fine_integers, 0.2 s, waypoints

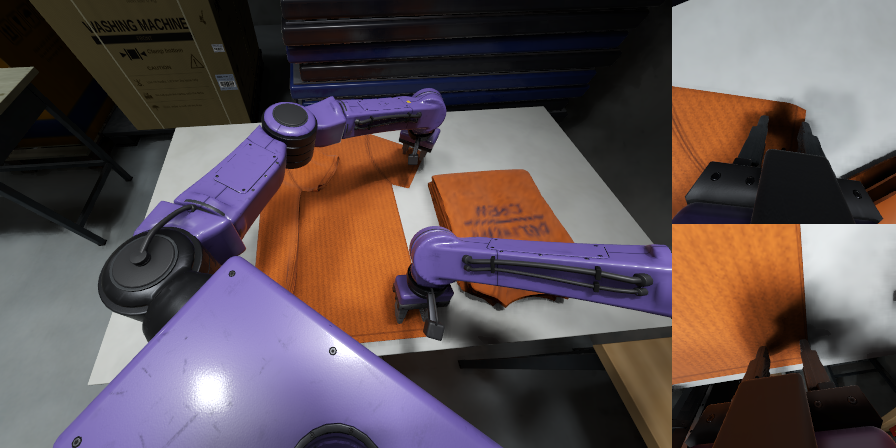R 279 -42 22, -20 -17 -97, 63 -78 0, 44. L 724 163 24, 37 4 -93, 10 -100 0, 44. Base. Head 34 60. Camera 105 38 585, 41 28 -87, 56 -83 0
27908,-4192,2157,28561,10026,-3791,4417,72388,16313,2394,-30579,-1515,-5937,4359,0,0,0,5983,10491

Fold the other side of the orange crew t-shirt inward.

27919,-4191,1546,28579,10034,-3754,4417,72318,16262,1773,-30583,-1513,-5961,4359,0,0,0,5980,10491
